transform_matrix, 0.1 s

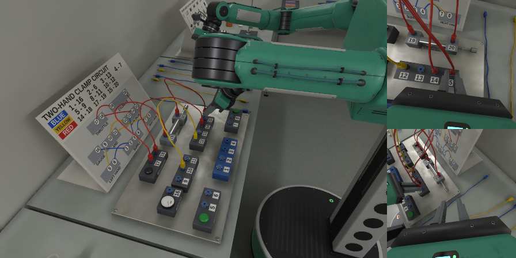R 656 -167 198, 26 54 -80, 91 -42 0, 26. L 564 8 82, 59 0 -81, 1 -100 0, 12. Base. Camera 373 800 684, 23 -73 -65, -96 -29 -1
right matrix: 0.337 0.906 0.256 0.656 0.728 -0.423 0.539 -0.167 0.597 0.005 -0.802 0.198; gripper: 0.026
left matrix: 0.809 0.005 0.588 0.564 0.003 -1.000 0.004 0.008 0.588 -0.002 -0.809 0.082; gripper: 0.012
base: 0.000 0.000 0.000

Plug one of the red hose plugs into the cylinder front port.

left matrix: 0.809 0.006 0.587 0.563 0.003 -1.000 0.005 0.009 0.587 -0.002 -0.809 0.086; gripper: 0.000
